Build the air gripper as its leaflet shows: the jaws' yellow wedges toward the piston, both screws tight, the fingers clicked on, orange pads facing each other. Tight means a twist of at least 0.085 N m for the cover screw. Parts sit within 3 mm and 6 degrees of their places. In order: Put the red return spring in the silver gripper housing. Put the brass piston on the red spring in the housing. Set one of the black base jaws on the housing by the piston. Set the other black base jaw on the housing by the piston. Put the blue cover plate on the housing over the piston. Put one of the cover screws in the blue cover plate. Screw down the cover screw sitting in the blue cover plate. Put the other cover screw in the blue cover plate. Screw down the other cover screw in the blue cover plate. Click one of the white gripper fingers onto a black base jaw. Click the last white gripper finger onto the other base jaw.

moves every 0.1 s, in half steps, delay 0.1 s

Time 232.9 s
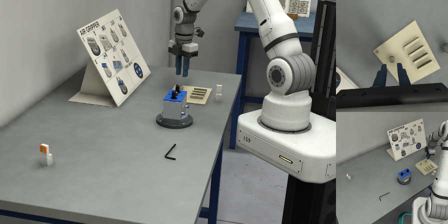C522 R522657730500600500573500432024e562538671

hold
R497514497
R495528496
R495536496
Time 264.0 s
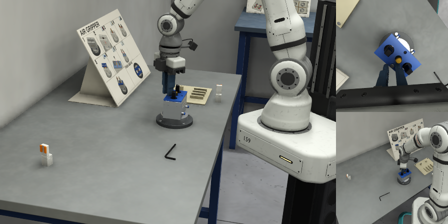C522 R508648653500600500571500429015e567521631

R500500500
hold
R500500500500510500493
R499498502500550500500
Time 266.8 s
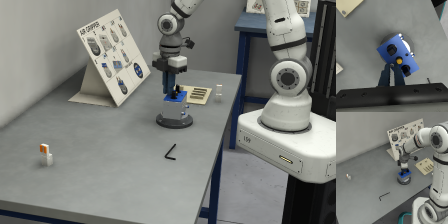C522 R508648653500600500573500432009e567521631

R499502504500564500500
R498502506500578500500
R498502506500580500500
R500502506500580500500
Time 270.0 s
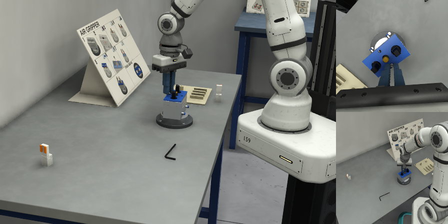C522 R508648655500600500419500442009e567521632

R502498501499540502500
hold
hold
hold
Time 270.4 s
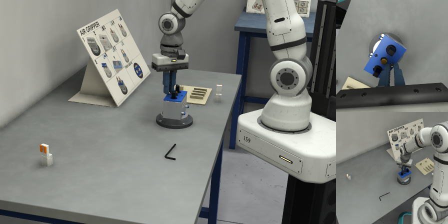C522 R509648656499600500410500457009e567521632

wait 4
R500498500500500500515
R500498500500500500508
hold
hold
hold
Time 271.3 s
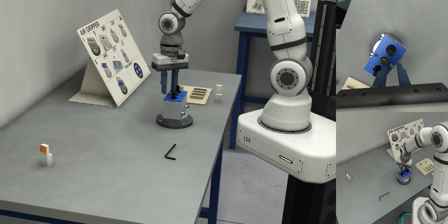C522 R509648656499600500410500457018e568521632

hold
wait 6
R500490500
R502478501
R502470501
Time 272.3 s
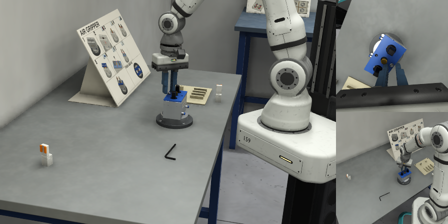C522 R509646656499600500410500457017e569520631

R501468504500500500507
R498468529
R495472557
R492496588
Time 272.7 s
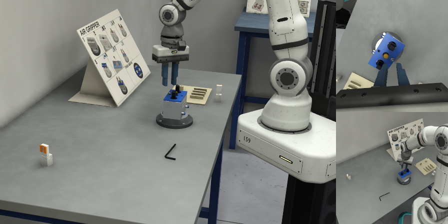C522 R509639660499600500410499457024e572520632

R491522609
R498536620
R510538622
R523538621
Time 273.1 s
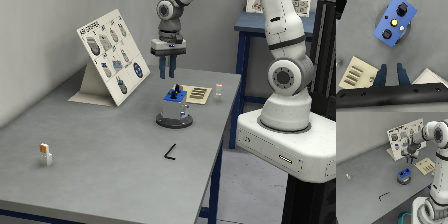C522 R508644683499600499410499457024e564525645

R533538618
R534536601
R533534582
R523532555
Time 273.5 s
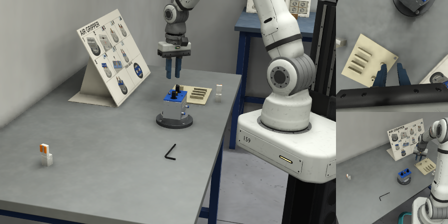C522 R514652707499600499410499457024e562531659

R514532532
R506520513
hold
R500500500
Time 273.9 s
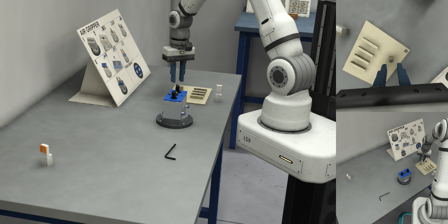C522 R517657713499600500410499457024e561533663

hold
R500502500
R502512494
R505526491
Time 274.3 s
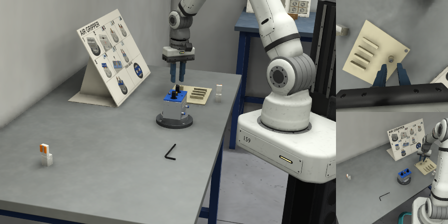C522 R517657713499600500410500457024e560534663

R505534491
R505534493
R503526497
R502518501
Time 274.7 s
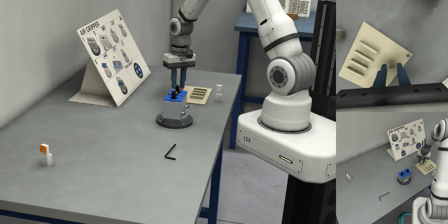C522 R518664711500600500410500457024e558536665

hold
R500502500
R500500500500500500476
hold
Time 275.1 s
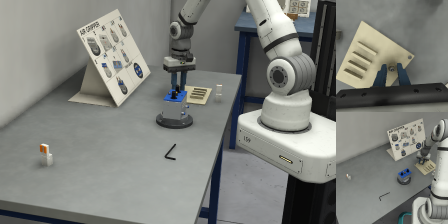C522 R518666711499600500410500457024e558536666

hold
hold
hold
hold
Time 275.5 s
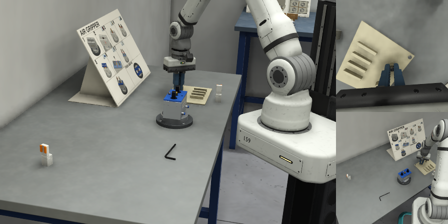C522 R518666711500600500410500457008e558537666

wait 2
R501482498
R502464494500498500500
R508448477500492500500
R513442458501480498500
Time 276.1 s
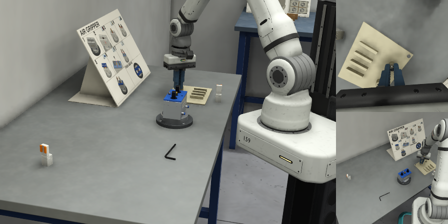C522 R518661710499600500410500456008e561533662

R515446433501452498500
R517454415498428499500
R517462415498416499500
R515468421498414499500
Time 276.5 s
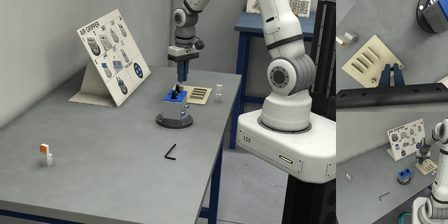C522 R522650695500600500435500424008e569524647

R515472422498414499500
R512472424500412500500
R509470425500412500500
R508470424498414499500
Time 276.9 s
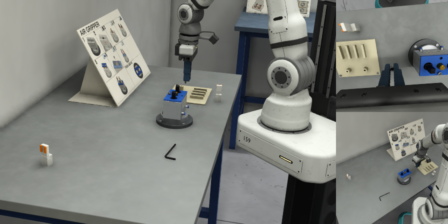C522 R525644678500600501496501400008e577519635

R501472420498414499500
R491476416500416500500
R477486422500428500500
R470498434498444499500
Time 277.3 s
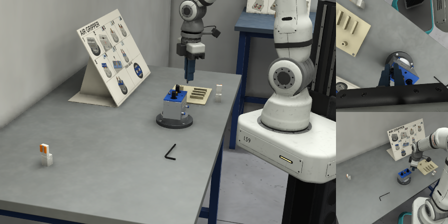C522 R524638661500600501556501417008e584517626

R476518460498468499500
R489532483
R499530496
R501518498
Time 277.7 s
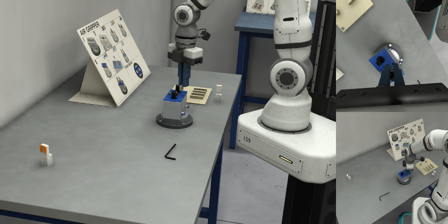C522 R520642653500600500571500430008e580517627

R500508500
R500504500
R500502500
hold
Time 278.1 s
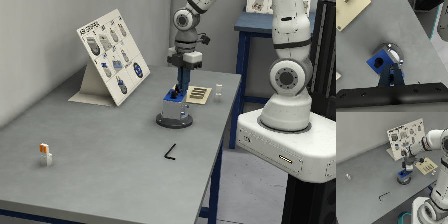C522 R521644653500600500571500430008e579518628

hold
R500502500
R501504498
R501506498
R499508497
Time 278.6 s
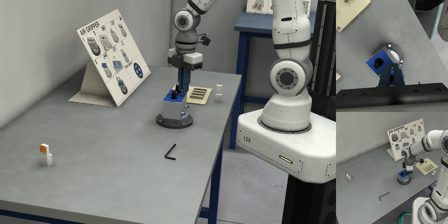C522 R521645653500600500571500430008e578518628

R498508499
R500508500
R500508500
R500508500
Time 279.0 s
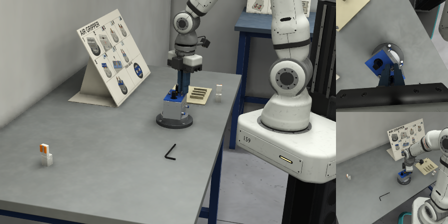C522 R520647653500600500571500430008e577518628

R502506501
R500500500
hold
hold
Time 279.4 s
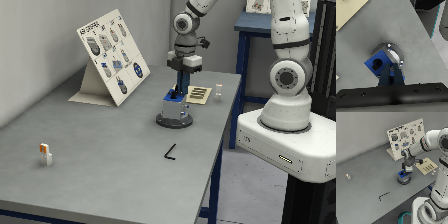C522 R520647653500600500571500430008e576518628

hold
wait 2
R503500499500546500508
R503500497500594500500
R501500496500612500500
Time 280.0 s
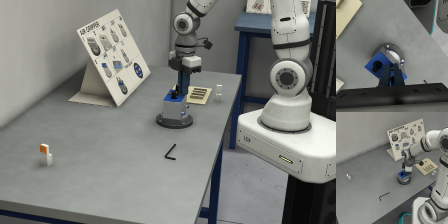C522 R521647652500600500543500410008e577518628

R501500496500612500500
R499500496500612500500
R499500496500614500500
R499500497499614502500
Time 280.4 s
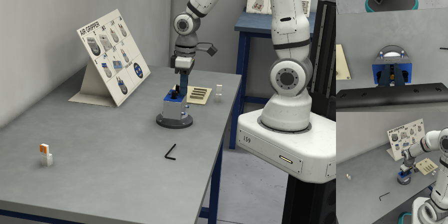C522 R521647651500600500461500408008e577518628

R497500497499612502500
R496500499500612500500
R496500499500598500514
R500500500500518500506
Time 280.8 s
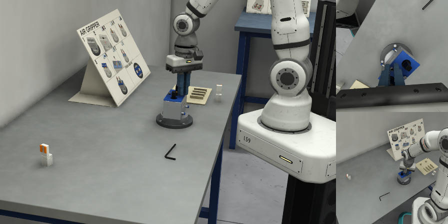C522 R520647651500600500407500464008e576518628

R504500501500430500500
R506500502500388500500
R503502503500382500500
R502504505500382500500
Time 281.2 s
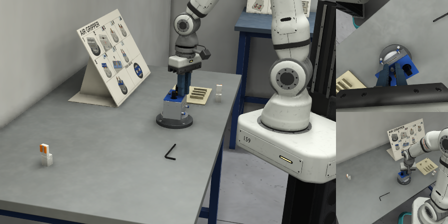C522 R521647651500600500450500414014e577518628

R502504505500380500500
R501504504500380500500
R499504504500382500500
R498502506500382500500
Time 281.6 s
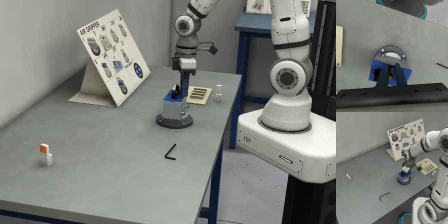C522 R521648652500600500536500407014e576518629

R498500506500398500494
R499500502500480500500
R501500496500568500500
R502500494500610500500
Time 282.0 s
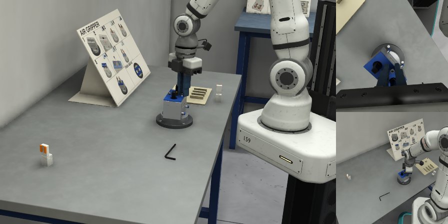C522 R521648653500600500552500414009e576518629

R502500494500620500500
R500500494500620500500
R500500494500618500497
R498498495500618500500
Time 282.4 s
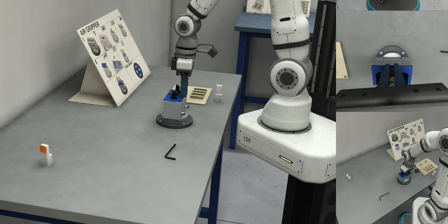C522 R521648651500600500466500406009e576518628

R498498495498620499500
R497498497498620499500
R497498497500602500506
R500498500500520500500
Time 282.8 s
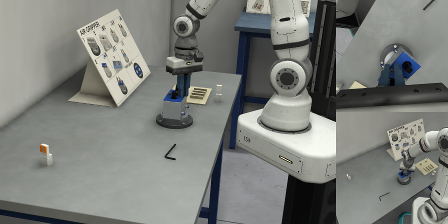C522 R520648651500600500407500464009e575518628

R504498501500432500500
R505498504500390500500
R503500503500380500500
R502500505500380500500
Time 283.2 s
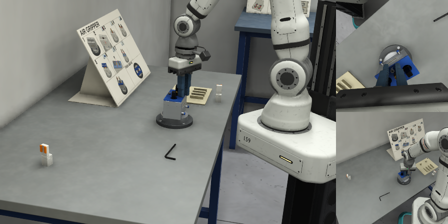C522 R521648651500600500450500414015e576518628

R502500505500382500500
R501500504500382500500
R498500506500380500500
R498500506500380500500
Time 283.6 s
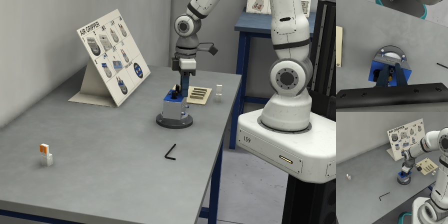C522 R521648652500600500536500407015e576518629

R499500504500398500493
R500500500500480500500
R501500498500570500500
R501500496500612500500
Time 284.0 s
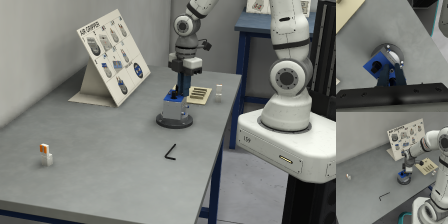C522 R521648653500600500551500414010e576518629

R502500494500618500500
R500500494500618500500
R500500494500620500500
R498500493498620499500
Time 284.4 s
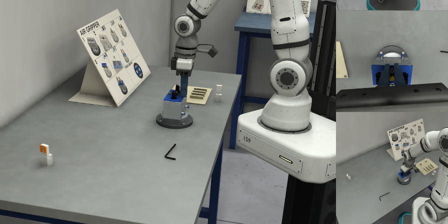C522 R521648651500600500465500406009e576518628

R498500495498618499500
R498500495500618500500
R497498497500602500505
R500498500498520499500
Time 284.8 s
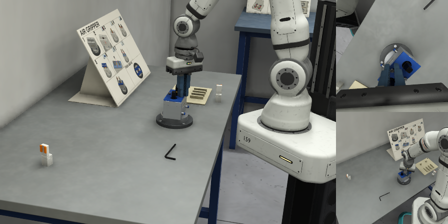C522 R520648651500600501407500464009e576518628

R504498501498432499500
R505498504500390500500
R505500504500382500500
R502500505500380500500
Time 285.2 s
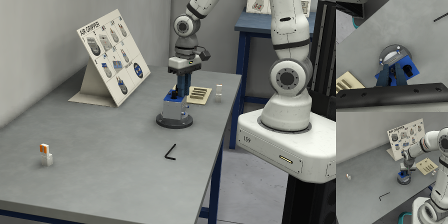C522 R521648651500600500449500414014e576518628

R501500504500380500500
R501500504500382500500
R500500506500382500500
R498498506500380500500
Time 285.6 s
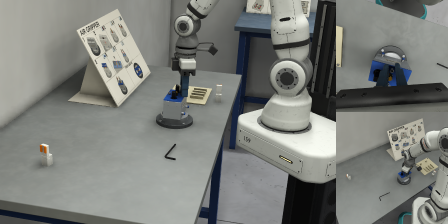C522 R521648652500600500536500407014e576518629

R496498505500396500494
R499500502500480500500
R501500498500570500500
R502500494500612500500
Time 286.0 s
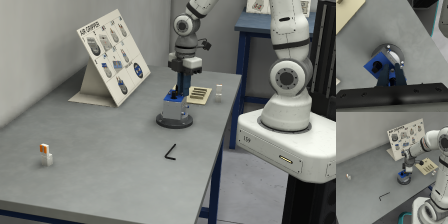C522 R521648653500600500551500414010e576518629

R500500494500618500500
R500500494500618500500
R499500496500620500497
R498500495500620500500
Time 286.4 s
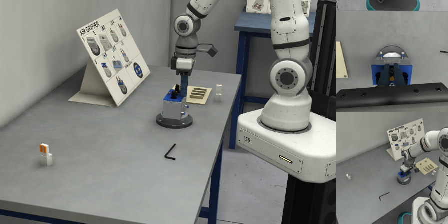C522 R521648651500600500465500406009e576518628

R497500497500618500500
R497500497500618500500
R496498499500604500506
R500498500500522500500
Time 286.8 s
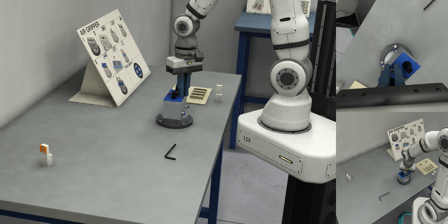C522 R520648651500600500407500464009e576518628

R503498503500434500500
R505500504500392500500
R503502503500386500500
R502500505500386500500
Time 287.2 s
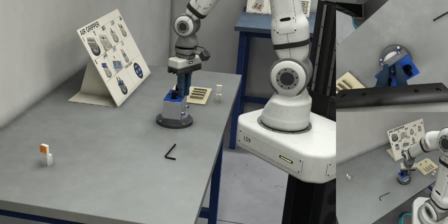C522 R521648651500600500447500415015e576518628

R502500505500384500500
R500500506500384500500
R498500506500386500500
R498500506500386500500
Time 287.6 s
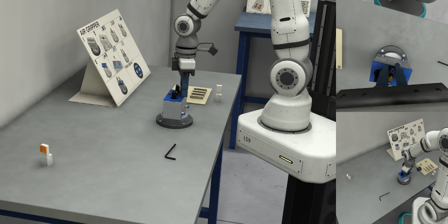C522 R521648652500600500531500405015e576518629

R499500504500392500500
R499498502500432500500
R499498502500476500500
R500500500
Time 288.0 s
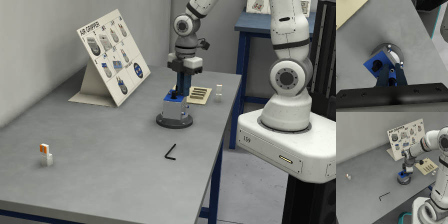C522 R521648653500600500574500433015e576518629

hold
hold
hold
R501500498500548500493
R501500496500596500500
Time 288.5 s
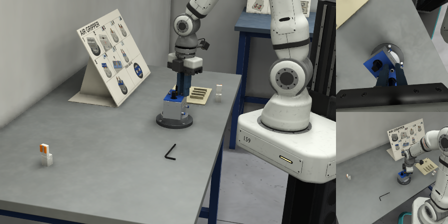C522 R521648653500600500564500423015e576518629

R502500494500614500500
R502500494500614500500
R502500494500614500500
R500500494500616500500
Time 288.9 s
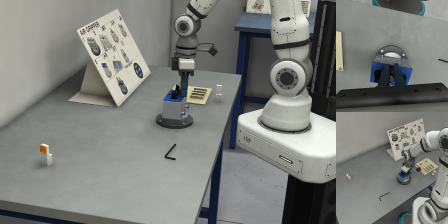C522 R521648652499600500483500401009e576518628

R499500496498616499500
R498500495498614499500
R497500497500614500500
R497500497500600500505
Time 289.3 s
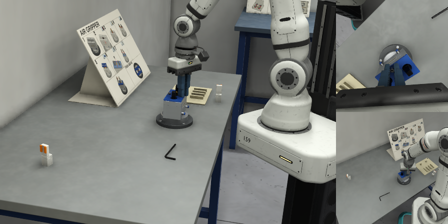C522 R520648651500600501414500449009e576518628

R500500500498518499500
R504500501498430499500
R505500504500390500500
R502498505500382500500
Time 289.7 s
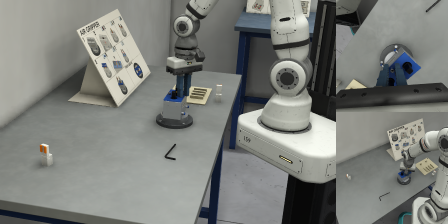C522 R521648651500600500432500427014e576518628

R502498505500380500500
R501500504500380500500
R501500504500382500500
R498498506500382500500
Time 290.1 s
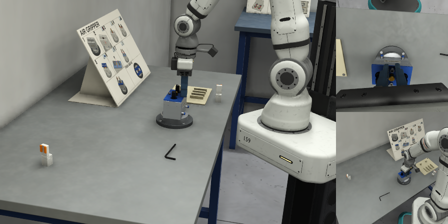C522 R521648652500600500514500401014e576518629

R498498506500382500500
R499500504500398500494
R499502502500480500500
R503502499500568500500
